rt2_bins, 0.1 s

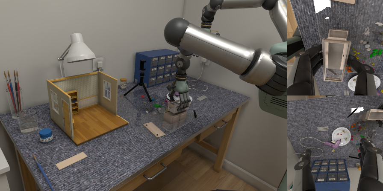R 565 -146 336, 0 0 -100, 0 100 0, 126, tips 0 -75 145, 23 74 147, 0 74 147, -23 74 147. L 481 147 91, -6 2 -100, 99 -12 -6, 44, tips 0 32 145, 23 -30 146, 0 -30 147, -23 -30 147. Camera -62 988 573, 63 -66 -41, -70 -71 8

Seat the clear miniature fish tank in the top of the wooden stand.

0 128 128 128 128 128 128 0 128 128 128 128 128 128 128 128 128 128 128 128 128 130 127 126 125 130 195 128 128 128 128 128 128 128 128 128 128 128 128
